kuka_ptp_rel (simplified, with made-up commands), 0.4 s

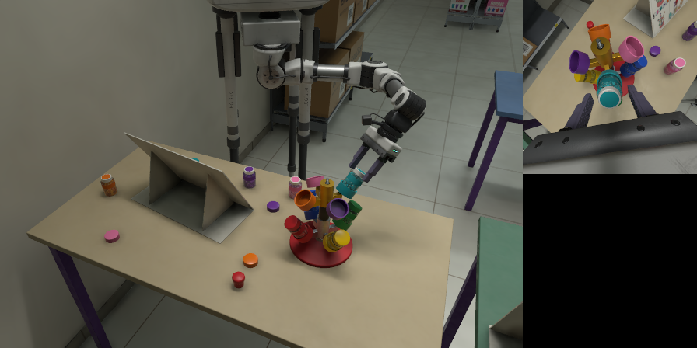R joints -81 90 81 91 59 84 -115, 720 205 259, 15 -55 -82, -96 -26 0, 62. Torso joints 681. Base. Camera 1608 -149 926, -80 6 -59, 9 100 -2

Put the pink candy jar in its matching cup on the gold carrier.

PTP_REL {A1 -4.68, A2 2.84, A3 -3.46, A4 6.21, A5 -3.66, A6 6.28, A7 3.76}
GRIP(70.2)
